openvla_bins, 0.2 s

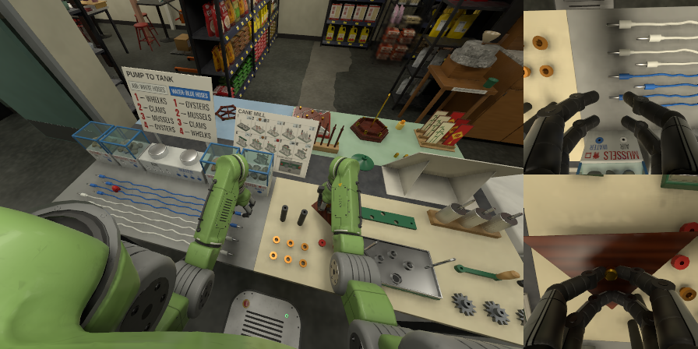R 270 135 808, 0 60 80, -15 79 -59, 9, tips 18 -12 145, 18 13 146, -18 6 145, -18 -3 146. L -85 136 727, 0 61 79, -96 -23 17, 30, tips 19 23 147, 18 -23 147, -18 -23 146, -18 23 146. Base. Camera 1660, 0 -61 -79

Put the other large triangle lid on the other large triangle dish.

128 116 111 128 128 128 0 128 128 128 128 128 128 128 128 128 128 128 128 128 128 128 128 128 128 61 128 128 128 128 128 128 128 128 128 128 128 128 128 128 128
